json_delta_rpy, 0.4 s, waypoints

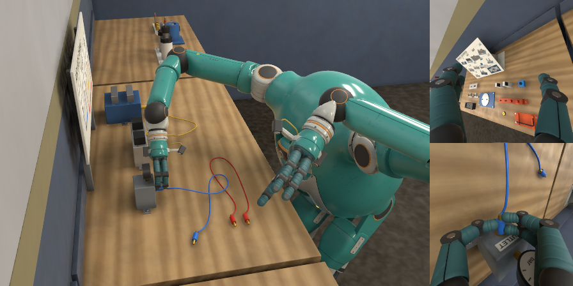R 538 -124 42, 23 58 -78, 21 75 62, 5, tips 0 -13 129, 12 8 130, -12 10 131. L 501 360 332, 83 25 -50, -23 -67 -71, 126, tips 0 75 145, 12 -74 147, -12 -74 147. Base. Camera 934 906 859, -42 -75 -51, -87 49 0

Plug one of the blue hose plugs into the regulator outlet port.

{"right": {"position": {"x": -0.6, "y": 0.4, "z": 0.0}, "rotation": {"roll": 0.0, "pitch": 0.1, "yaw": 0.1}, "grip": 0.18, "thumb": {"thumb_x": 0.0, "thumb_y": -8.2, "thumb_z": 0.7}, "index": {"index_x": 0.0, "index_y": 12.7, "index_z": 0.6}, "middle": {"middle_x": 0.0, "middle_y": 9.6, "middle_z": 0.5}}, "left": {"position": {"x": -0.3, "y": -0.2, "z": 0.0}, "index": {"index_x": 0.0, "index_y": -0.1, "index_z": 0.0}, "middle": {"middle_x": 0.0, "middle_y": -0.1, "middle_z": 0.0}}, "base": {"forward": -0.2, "left": 0.1, "turn_left": 0.0}}
